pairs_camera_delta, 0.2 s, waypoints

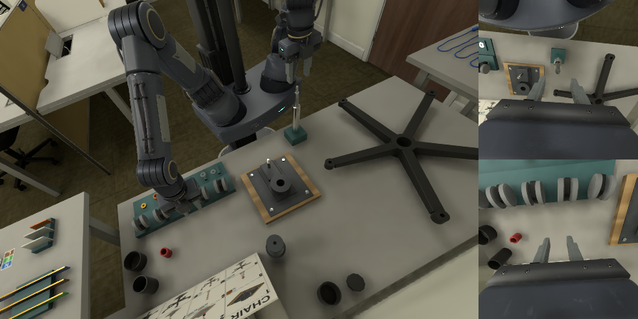R -145 154 673, 18 57 80, 90 -43 10, 33. L 188 -269 696, 18 57 80, 90 -43 10, 50. Base. Camera 1426, -18 -57 -80

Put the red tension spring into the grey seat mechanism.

R: position x=-37 y=+27 z=-13 rotation rx=+0.1 ry=+0.1 rz=-0.1 grip=+4 | L: position x=+0 y=+0 z=+0 | base forward=+0 left=+0 turn_left=+0.0
